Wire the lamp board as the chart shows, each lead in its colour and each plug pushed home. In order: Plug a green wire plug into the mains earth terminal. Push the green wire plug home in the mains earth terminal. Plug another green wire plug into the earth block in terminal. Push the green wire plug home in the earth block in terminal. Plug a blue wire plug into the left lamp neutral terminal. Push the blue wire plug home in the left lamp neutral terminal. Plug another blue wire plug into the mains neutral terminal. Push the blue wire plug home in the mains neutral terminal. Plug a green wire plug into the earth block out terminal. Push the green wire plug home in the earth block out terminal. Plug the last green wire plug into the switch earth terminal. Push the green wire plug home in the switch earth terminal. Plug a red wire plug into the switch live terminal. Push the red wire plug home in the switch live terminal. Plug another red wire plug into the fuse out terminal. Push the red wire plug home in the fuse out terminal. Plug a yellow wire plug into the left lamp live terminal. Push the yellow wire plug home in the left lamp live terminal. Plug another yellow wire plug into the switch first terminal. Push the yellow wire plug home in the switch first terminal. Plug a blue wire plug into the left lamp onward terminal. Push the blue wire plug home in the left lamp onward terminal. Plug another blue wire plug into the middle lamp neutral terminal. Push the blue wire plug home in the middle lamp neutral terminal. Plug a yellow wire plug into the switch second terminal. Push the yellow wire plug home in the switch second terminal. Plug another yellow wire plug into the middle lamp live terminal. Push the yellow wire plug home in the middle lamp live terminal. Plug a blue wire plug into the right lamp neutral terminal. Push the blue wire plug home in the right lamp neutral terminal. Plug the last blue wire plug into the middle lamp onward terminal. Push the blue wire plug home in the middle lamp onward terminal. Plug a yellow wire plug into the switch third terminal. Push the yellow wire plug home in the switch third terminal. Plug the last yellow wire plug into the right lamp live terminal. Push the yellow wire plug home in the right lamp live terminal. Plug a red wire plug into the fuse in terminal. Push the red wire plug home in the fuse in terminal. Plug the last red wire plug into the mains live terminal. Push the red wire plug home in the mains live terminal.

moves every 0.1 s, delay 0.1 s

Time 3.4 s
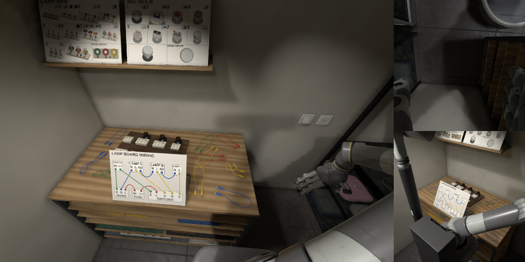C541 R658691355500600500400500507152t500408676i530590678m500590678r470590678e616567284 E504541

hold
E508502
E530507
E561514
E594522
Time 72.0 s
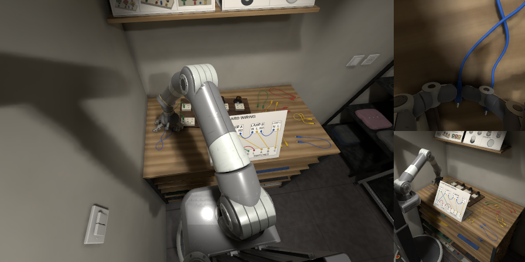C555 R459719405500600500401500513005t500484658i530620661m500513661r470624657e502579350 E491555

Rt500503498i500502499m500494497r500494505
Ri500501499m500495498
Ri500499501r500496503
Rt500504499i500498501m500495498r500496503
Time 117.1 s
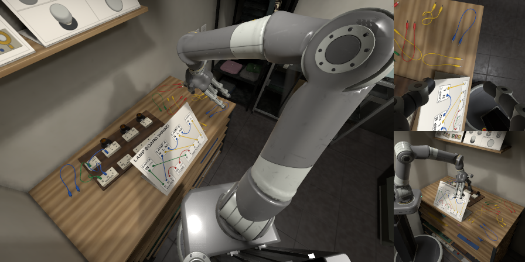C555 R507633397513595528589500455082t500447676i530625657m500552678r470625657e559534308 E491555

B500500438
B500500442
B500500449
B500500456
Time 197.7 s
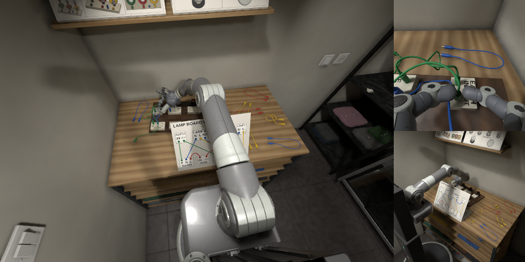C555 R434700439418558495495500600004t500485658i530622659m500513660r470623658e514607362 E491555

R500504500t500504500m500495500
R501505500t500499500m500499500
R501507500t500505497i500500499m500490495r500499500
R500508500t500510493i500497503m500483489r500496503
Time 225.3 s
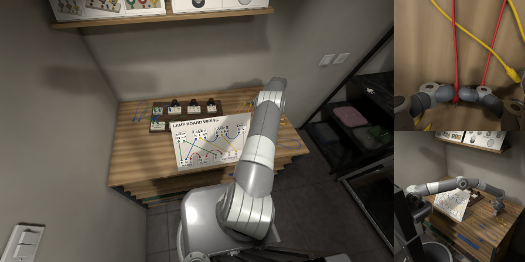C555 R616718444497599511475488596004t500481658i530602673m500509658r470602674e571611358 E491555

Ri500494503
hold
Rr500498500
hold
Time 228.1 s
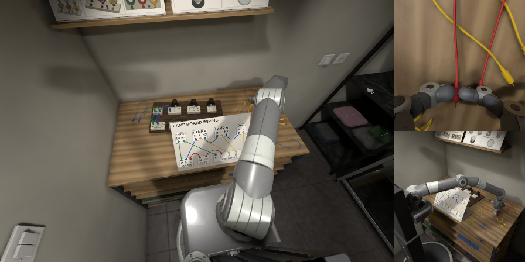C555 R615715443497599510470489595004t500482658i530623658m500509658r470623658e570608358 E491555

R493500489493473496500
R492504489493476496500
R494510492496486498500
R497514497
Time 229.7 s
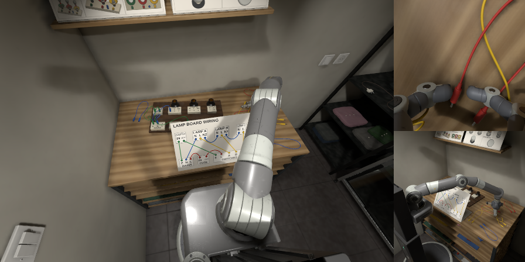C555 R612719438500600500436500577020t500477657i530625657m500520660r470625657e567609359 E491555

R500499500
R500492500
R500485500
R500480499
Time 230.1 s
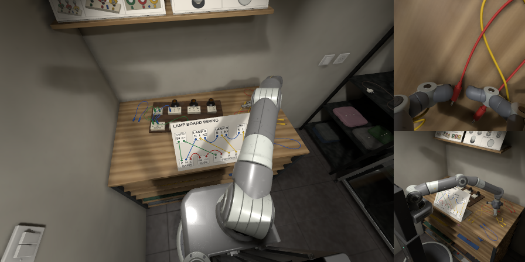C555 R612717438500600500436500577018t500478658i530625657m500520660r470625657e567608359 E491555

R500479499
R500487499
R500496500
hold
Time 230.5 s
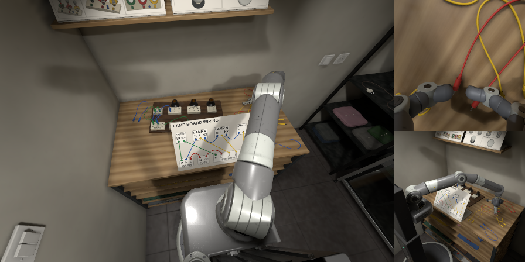C555 R612710438500600500436500577018t500478658i530625657m500520660r470625657e566602359 E491555

hold
R500505500502511501500
R501510501505521503500
R502515501505520503500
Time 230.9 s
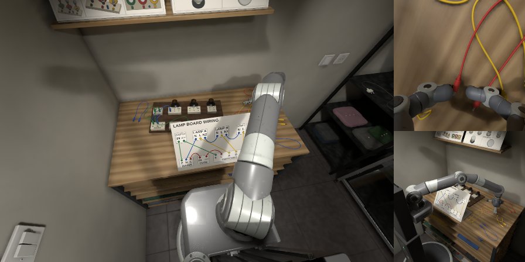C555 R612712438499600502445498584018t500478658i530625657m500520660r470625657e567602359 E491555

R502516501503514502500
R500516500
R500513500501501500500
R500507500
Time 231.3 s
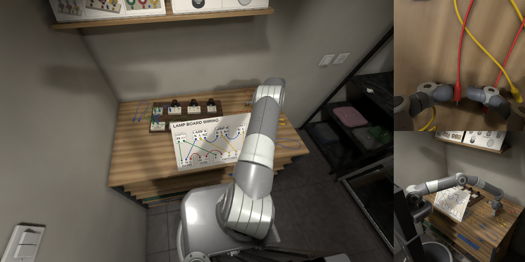C555 R612719438497600506461493592018t500478658i530625657m500520660r470625657e568605359 E491555

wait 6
Rt500499501
hold
hold
Rt500504500m500495500
hold
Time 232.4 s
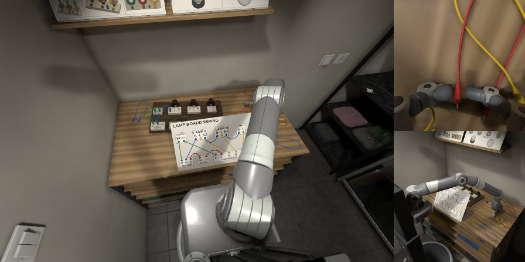C555 R612720438497600507461493592018t500478658i530625657m500520660r470625657e568606359 E491555

Rt500505500m500495500
Rt500504500m500495500
R499500501t500503500m500495500
Rt500503500m500495500
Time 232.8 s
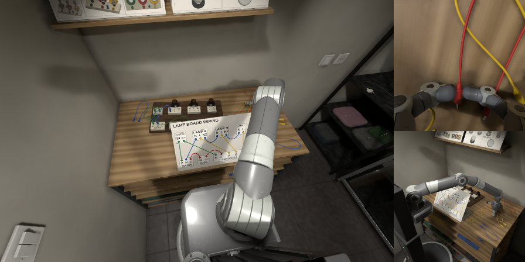C555 R612720438497600506461493592007t500483658i530625657m500514660r470625657e568606359 E491555

Rt500501499i500499501m500496498
Rt500501498i500497502m500496497r500498502
Rt500503498i500496503m500494496r500496503
Ri500497503m500495497r500496503
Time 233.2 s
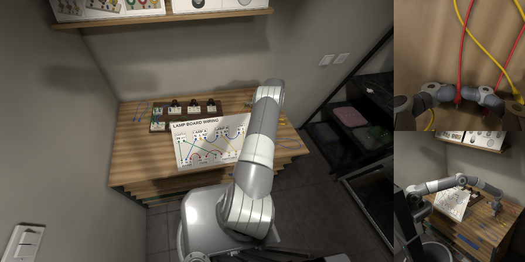C555 R612720438497600507461493592006t500483658i530624658m500512660r470624657e568606359 E491555

Ri500495504m500495498r500497502
Ri500495504r500496503
hold
Ri500508493r500506495
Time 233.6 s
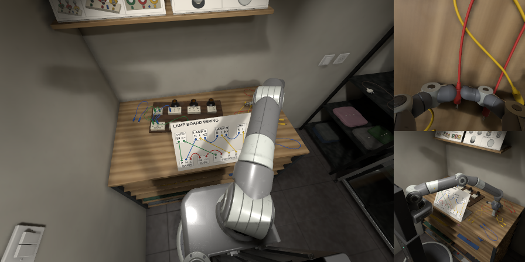C555 R612720438497600507461493592005t500484657i530618662m500512660r470619661e568606359 E491555

hold
Rr500507494
hold
hold
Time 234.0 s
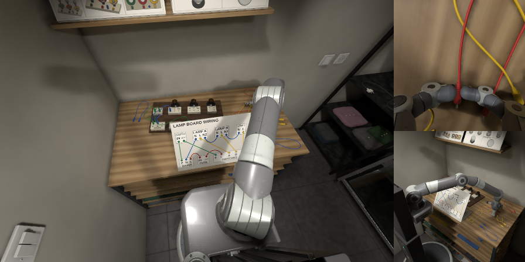C555 R612720438497600507461493592005t500484657i530625656m500512660r470625657e568606359 E491555

Rr500501499
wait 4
R500490499
R498478499500501500500
R495469499499502501500
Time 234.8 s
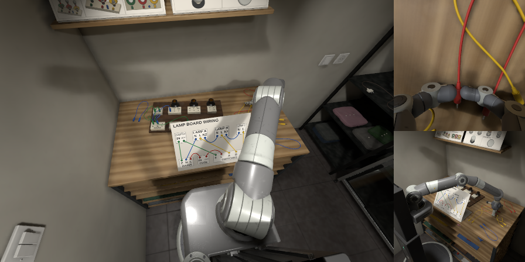C555 R612718438497600506461493592004t500484657i530626656m500511660r470626655e568604358 E491555

R491466499498504502500
R487460499498506503500
R483453498498508503500
R482449498497510504500e486473494
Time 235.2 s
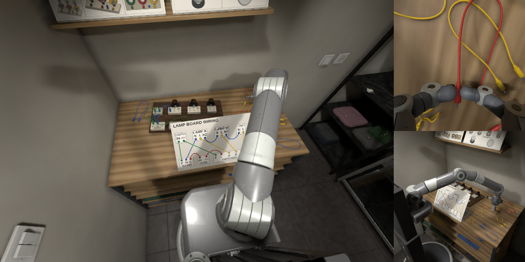C555 R608703438495600505466493594004t500484657i530626656m500511660r470626655e565593357 E491555

R481449498497511506500e488476493
R481449498497512507500
R481448497497512507500
R481447497497512507500
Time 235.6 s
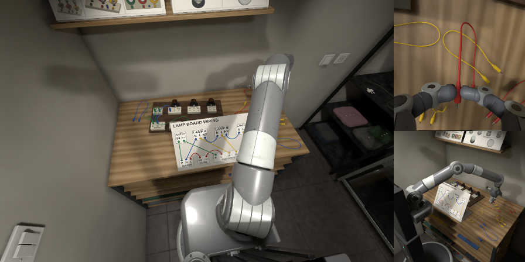C555 R599677437487599504485494599004t500484657i530626656m500511660r470626655e558577353 E491555

R481447497498513507500
R482448498498513507500
R482448499498513507500
R482448499499513508500
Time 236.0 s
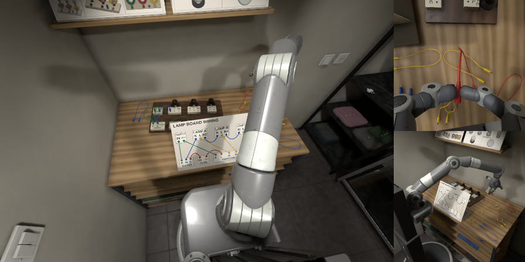C555 R592657435480598505503496600004t500484657i530626656m500511660r470626655e557569349 E491555

R482448498499513508500
R483448497500513507500
R483448498500512507500
R483448497500512507500e493484488
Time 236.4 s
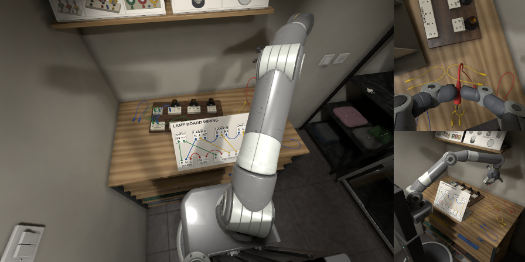C555 R584634435471595510523497597004t500484658i530626656m500511660r470626655e554560343 E491555

R484449496501511506500
R481449495501510506500
R479452493501509505500
R477461489501507504500
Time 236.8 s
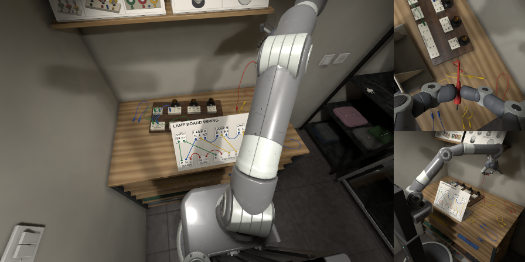C555 R576611433465592516540499592004t500484658i530626656m500511660r470626655e551552336 E491555

R472471482501505504500
R467480475501504503500
R465487471501504503500
R470493474501503503500
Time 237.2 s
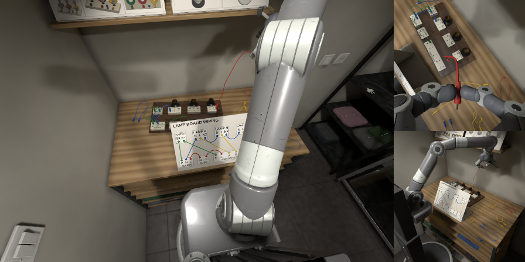C555 R564597426462590522549500587004t500484658i530626656m500511660r470626655e543540323 E491555

R478496480500502502500
R489498490
R496499497500500500500
hold
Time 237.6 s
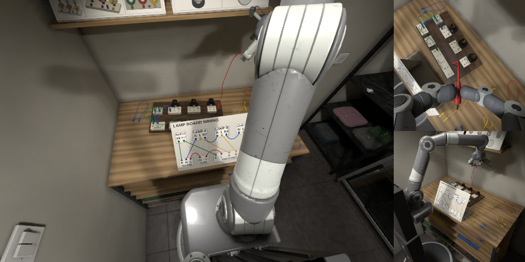C555 R554595417460588525552500585004t500484658i530626656m500511660r470626655e538532311 E491555

hold
hold
hold
hold
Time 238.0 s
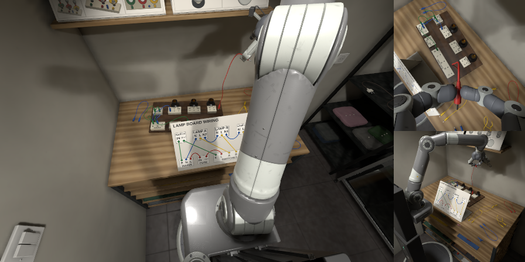C555 R554595417460588525552500585004t500484658i530626656m500511660r470626655e538532311 E491555

hold
hold
hold
hold
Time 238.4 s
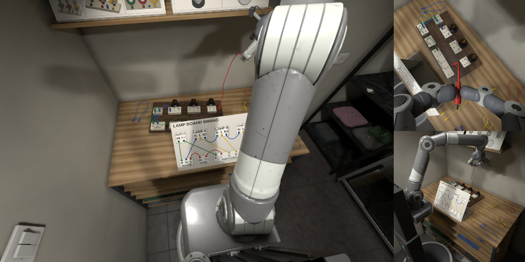C555 R554595417460588525552500585004t500484658i530626656m500511660r470626655e538532311 E491555

hold
hold
hold
hold
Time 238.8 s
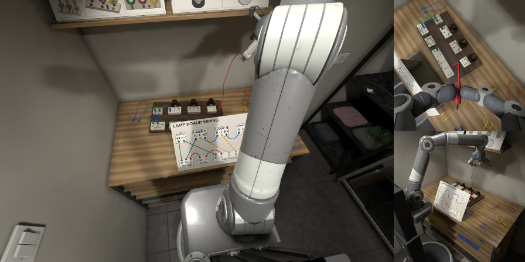C555 R554595417460588525552500585004t500484658i530626656m500511660r470626655e538532311 E491555

hold
hold
hold
hold
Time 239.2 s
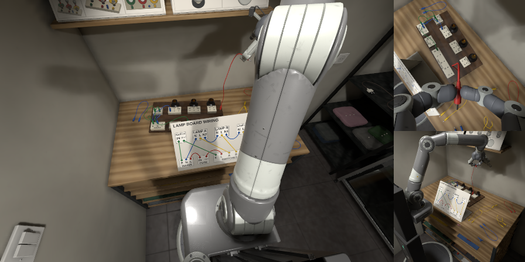C555 R554595417460588525552500585004t500484658i530626656m500511660r470626655e538532311 E491555

hold
hold
hold
hold
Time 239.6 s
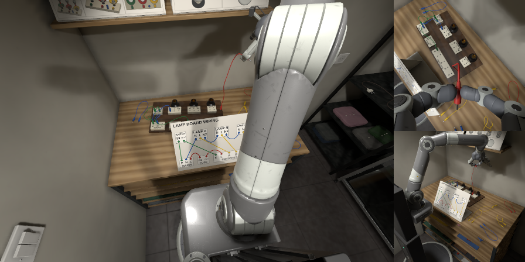C555 R554595417460588525552500585004t500484658i530626656m500511660r470626655e538532311 E491555

hold
hold
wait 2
R490500495
R478499490500499500500
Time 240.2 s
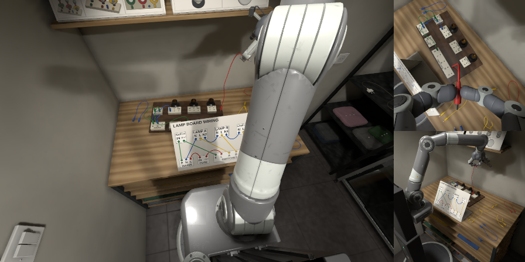C555 R554595417460588525552500585004t500484658i530626656m500511660r470626655e538532311 E491555

R465500486500497500500
R458502483500497500500
R455502480500496500500
R453500478499496500500
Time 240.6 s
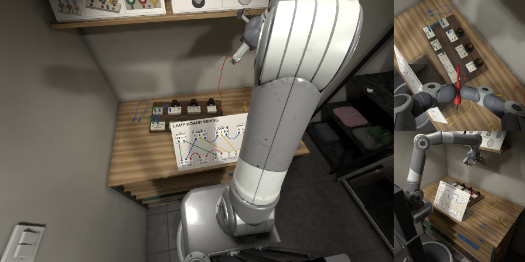C555 R537596410459588523549500587004t500484658i530626656m500511660r470626655e534527298 E491555

R452499477499496500500
R450499478500495500500
R450499480500494500500
R450499481500494500500
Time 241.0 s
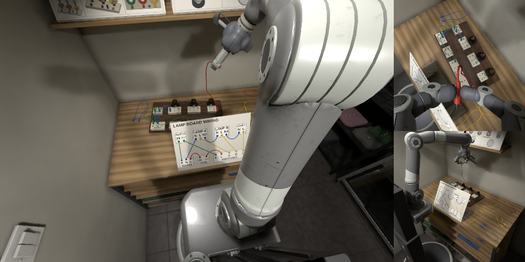C555 R516596400458588520543500590004t500484658i530626656m500511660r470626655e533524287 E491555

R450499483499495500500
R449498483499495500500
R447499483500494500500
R447500484500494501500
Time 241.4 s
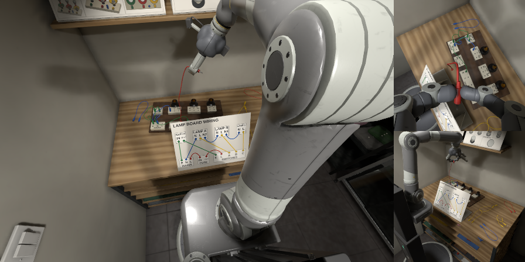C555 R496595393457589517536500593004t500484658i530626656m500511660r470626655e532524283 E491555

R448502485500495501500
R447502485500495500500
R447500485500495500500
R446499485500495501500
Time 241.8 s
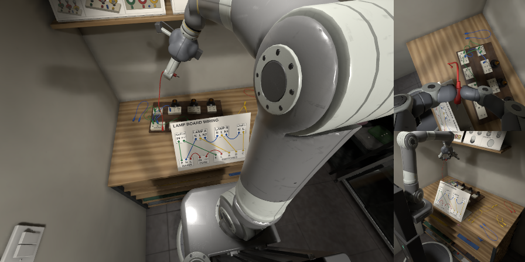C555 R469596385456589513527500596004t500484658i530626656m500511660r470626655e529524283 E491555

R447498486500495501500
R449497488500495501500
R449500488500496501500
R450503488500497501500
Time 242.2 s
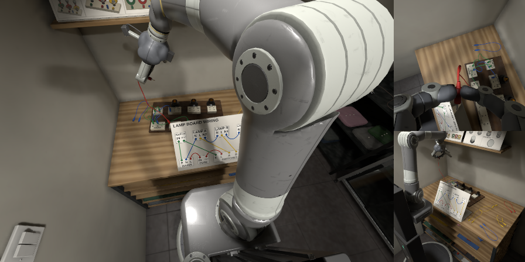C555 R446595379454589509520501598004t500484658i530626656m500511660r470626655e523525287 E491555

R456509488500497501500
R465516491501497501500e484504506
R477528496501497503500
R489539499502496504500
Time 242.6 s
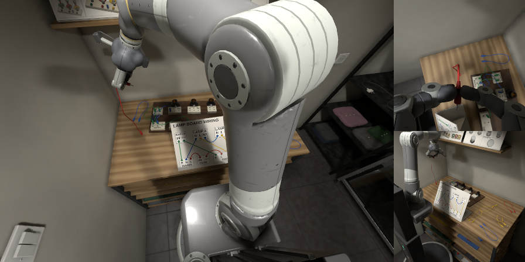C555 R429599375454588507516500599004t500484658i530626656m500511660r470626655e518526289 E491555

R500546504502496506500
R506550506502495508500
R509553507503494509500
R512554508503493509500
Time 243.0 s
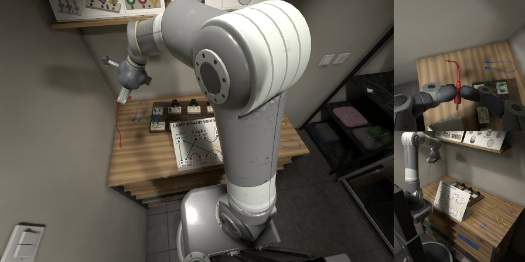C555 R426618375447584505509499600004t500484658i530626656m500511660r470626655e515528294 E491555

R517552511502493509500
R522550516502492509500
R526546522502492510500
R528542527501492511500
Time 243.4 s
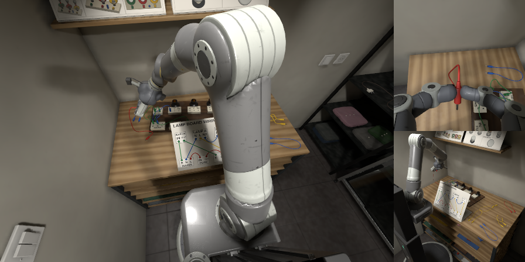C555 R433644381435576500495496600004t500484658i530626656m500511660r470626655e516535312 E491555

R531539528501492510500
R533538527501492510500
R532539527500492510500
R529540528500492510500
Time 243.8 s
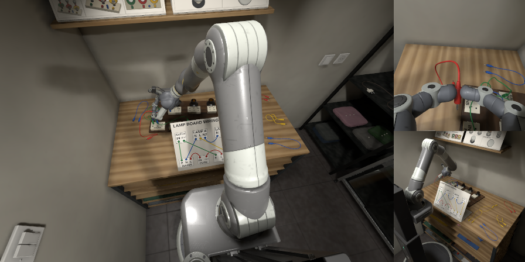C555 R444659391426566493485493599004t500484658i530626656m500511660r470626655e520545329 E491555

R525541530500493509500
R522540530499494508500e515553542
R519541531499494507500e512557538
R516541531500495506500e511559533
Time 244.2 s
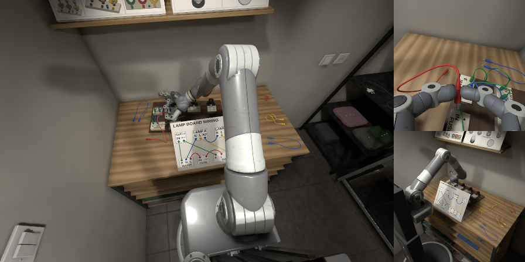C555 R455676404419556483474491596004t500484658i530626656m500511660r470626655e528566349 E491555

R511541523500497504500
R506538513500499502500
R502531504
R503524498
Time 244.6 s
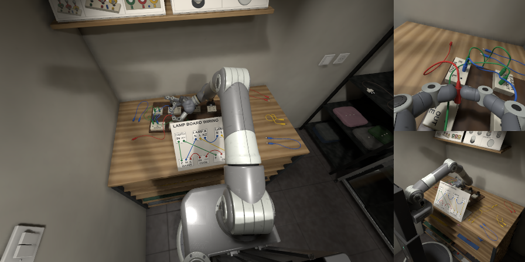C555 R460696414416550477468490594004t500484658i530626656m500511660r470626655e531593362 E491555

R504513491
R505505486
R503501489500500500500
R501500496
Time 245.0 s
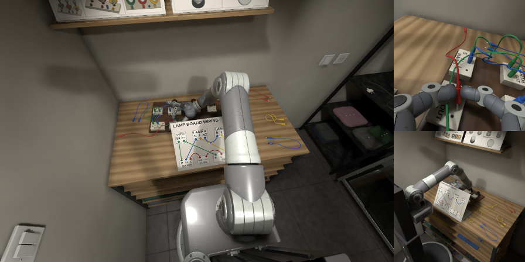C555 R462701411416550478469490595004t500484658i530626656m500511660r470626655e533593362 E491555

hold
hold
hold
hold
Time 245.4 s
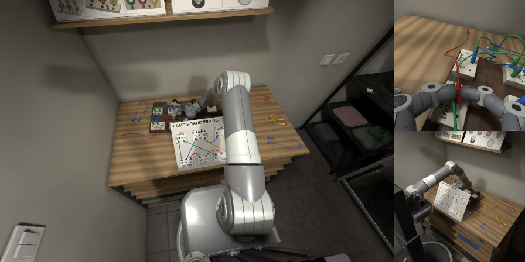C555 R462701410416550478469490595004t500484658i530626656m500511660r470626655e533592362 E491555

R503503502
R506506503
R505508502
R502507501
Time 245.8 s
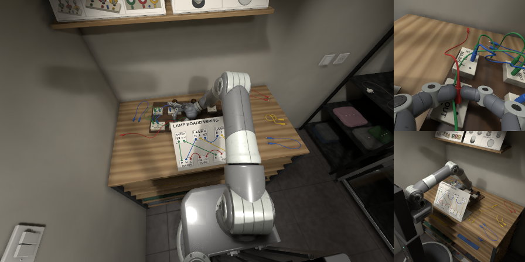C555 R464703411416550478469490595004t500484658i530626656m500511660r470626655e534595362 E491555

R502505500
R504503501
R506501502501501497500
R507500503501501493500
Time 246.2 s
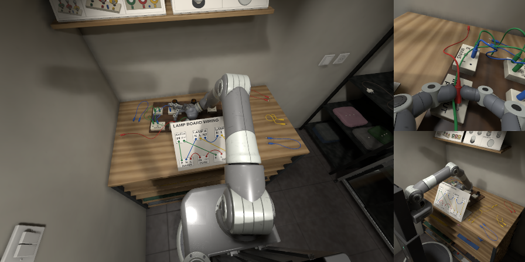C555 R465705411416550478469490595004t500484658i530626656m500511660r470626655e534595362 E491555

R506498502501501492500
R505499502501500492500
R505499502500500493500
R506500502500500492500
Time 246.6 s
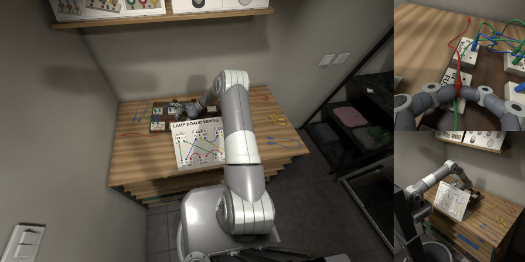C555 R467705412422560479469492595004t500484658i530626656m500511660r470626655e530590361 E491555

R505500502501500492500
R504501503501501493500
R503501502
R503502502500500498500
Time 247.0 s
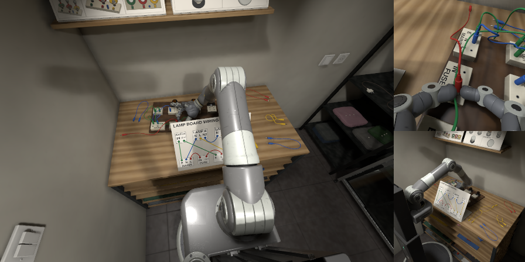C555 R469705413428567480469495595004t500484658i530626656m500511660r470626655e527586359 E491555

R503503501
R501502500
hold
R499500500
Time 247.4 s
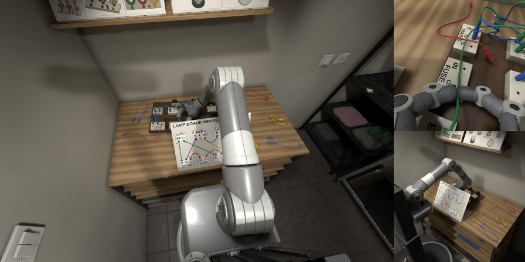C555 R470706413430568480469495595000t500486657i530626656m500508658r470626655e527587360 E491555

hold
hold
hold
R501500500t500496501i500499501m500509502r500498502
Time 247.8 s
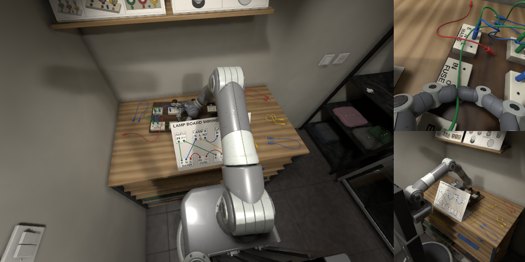C555 R470706413430568480469495595000t500486657i530626656m500508658r470626655e527587359 E491555

Rt500495501m500511502
R501499500
Rt500498501m500503501
R499499500500500501500m500499500
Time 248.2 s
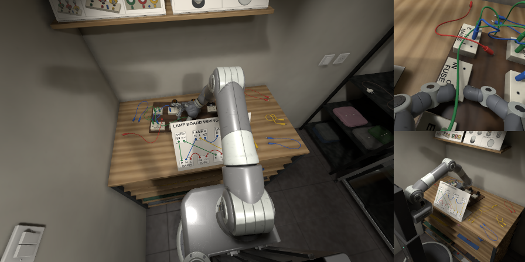C555 R470706413430568481469495595012t500482658i530625656m500517660r470625656e527587359 E491555

R497494499498500504500
R496488499496500507500
R496487499496499508500
R496489499496499508500
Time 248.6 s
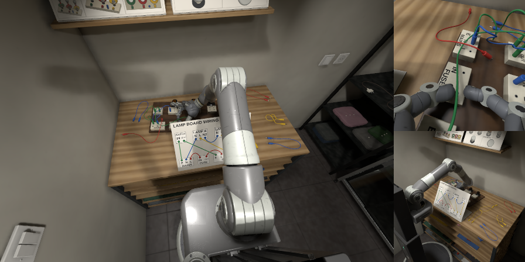C555 R469702413425563478469496595012t500481658i530625657m500516660r470625657e530588360 E491555

R498493500
R500498500499500502500
hold
hold
